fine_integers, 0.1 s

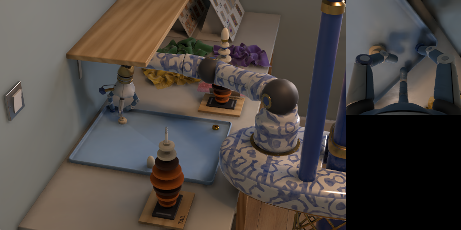R 695 -209 22, 16 -3 -99, 25 -97 7, 44, tips 0 -22 132, 40 22 147, -19 11 132. Base. Camera -99 1492 1184, 27 -80 -54, -95 -32 -1
69512,-20938,2155,30576,3990,2369,4371,0,-2176,13206,3966,2227,14712,-1922,1135,13235,0,0,0

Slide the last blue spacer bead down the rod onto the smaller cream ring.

68712,-20929,2026,30591,3997,2319,4346,0,-2185,13207,3766,2427,14512,-1928,1142,13228,15,-1,1
